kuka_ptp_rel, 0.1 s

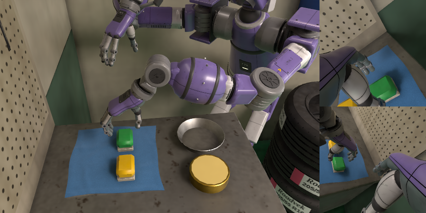R joints 117 57 -45 116 -107 105 -133, 503 -243 1077, 0 0 -100, 100 0 0, 96, tips 15 -12 123, 21 106 124, 4 106 125, -13 107 122. L joints 116 2 -68 61 66 -68 11, 640 -122 933, 0 0 -100, -71 70 0, 66, tips 15 -6 124, 21 -87 126, 4 -87 125, -12 -88 122. Torso joints 328. Camera 1044 343 1484, -61 -49 -62, -62 78 0

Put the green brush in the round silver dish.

L: PTP_REL {A1 -0.93, A2 0.11, A3 -0.26, A4 0.16, A5 -0.59, A6 0.71, A7 0.03}
